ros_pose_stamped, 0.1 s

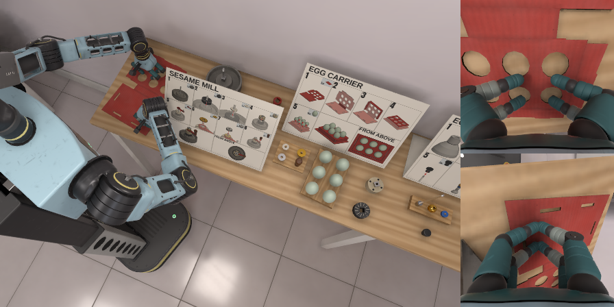R 350 89 16, -6 42 -91, -12 90 42, 0, tips 19 -3 129, 19 7 130, -19 6 130, -19 -3 129. L 518 220 10, 0 -1 -100, -14 99 -1, 33, tips 19 25 110, 19 -25 110, -19 -25 110, -19 24 110. Base. Camera 116 -529 1235, 26 20 -95, 62 -78 0
right_pose: {position: {x: 0.3497, y: 0.0892, z: 0.0156}, orientation: {x: 0.066, y: -0.974, z: -0.217, w: 0.014}}
right_gripper: {position: 0.0000}
right_thumb: {thumb_x: 0.0186, thumb_y: -0.0027, thumb_z: 0.1287}
right_index: {index_x: 0.0186, index_y: 0.0067, index_z: 0.1298}
right_middle: {middle_x: -0.0186, middle_y: 0.0061, middle_z: 0.1299}
right_ring: {ring_x: -0.0186, ring_y: -0.0032, ring_z: 0.1287}
left_pose: {position: {x: 0.5177, y: 0.2204, z: 0.0102}, orientation: {x: 0.068, y: -0.998, z: 0.003, w: 0.001}}
left_gripper: {position: 0.0332}
left_thumb: {thumb_x: 0.0186, thumb_y: 0.0246, thumb_z: 0.1097}
left_index: {index_x: 0.0186, index_y: -0.0248, index_z: 0.1095}
left_middle: {middle_x: -0.0186, middle_y: -0.0247, middle_z: 0.1095}
left_ring: {ring_x: -0.0186, ring_y: 0.0244, ring_z: 0.1095}
base: {forward: 0.0000, left: 0.0000, turn_left: 0.000}

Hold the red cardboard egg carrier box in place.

right_pose: {position: {x: 0.3498, y: 0.0890, z: 0.0125}, orientation: {x: 0.066, y: -0.974, z: -0.216, w: 0.015}}
right_thumb: {thumb_x: 0.0186, thumb_y: 0.0203, thumb_z: 0.1147}
right_index: {index_x: 0.0186, index_y: -0.0285, index_z: 0.1046}
right_middle: {middle_x: -0.0186, middle_y: -0.0275, middle_z: 0.1040}
right_ring: {ring_x: -0.0186, ring_y: 0.0278, ring_z: 0.1054}
left_pose: {position: {x: 0.5180, y: 0.2204, z: 0.0097}, orientation: {x: 0.068, y: -0.998, z: 0.003, w: 0.002}}
left_gripper: {position: 0.0327}
left_thumb: {thumb_x: 0.0186, thumb_y: 0.0246, thumb_z: 0.1099}
left_index: {index_x: 0.0186, index_y: -0.0244, index_z: 0.1096}
left_middle: {middle_x: -0.0186, middle_y: -0.0244, middle_z: 0.1097}
left_ring: {ring_x: -0.0186, ring_y: 0.0247, ring_z: 0.1097}
base: {forward: 0.0000, left: 0.0001, turn_left: 0.000}
